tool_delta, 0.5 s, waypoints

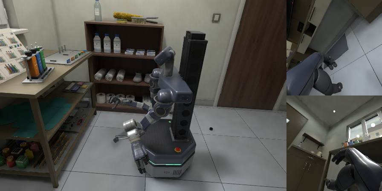R -229 741 1277, -28 18 -94, -30 -95 -9, 53, tips 14 13 124, 24 81 125, 6 81 125, -10 40 66, -22 39 60. L 32 782 682, 34 93 -16, -17 23 96, 47, tips 15 -16 124, 24 -78 125, 6 -78 125, -10 -41 66, -21 -39 59. Base. Camera 1199, 2 45 89, 100 -5 0

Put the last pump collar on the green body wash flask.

R501500500t499500500m500500500r500500500l500500500 L621621534508523561501t500500500i501500500m500500500r500500500l500500500 B500500500
